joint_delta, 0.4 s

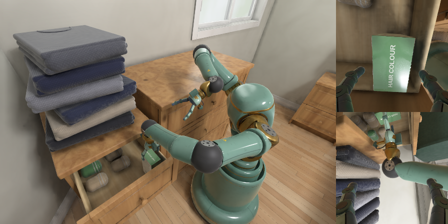R joints 145 17 -91 125 65 -70 3, 391 101 387, 75 43 -50, -50 87 0, 83, tips 0 -50 96, 0 49 97. L joints 126 38 -120 90 106 -72 90, 502 161 168, 2 -2 -100, -71 -71 0, 68, tips 0 40 96, 0 -39 97. Torso joints 107. Camera 400 578 762, 6 -78 -63, -100 -9 3

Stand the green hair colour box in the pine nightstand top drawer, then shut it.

R500500500500499500500500t500500500i500500500 L555541511524519483482501t500500500i500499500
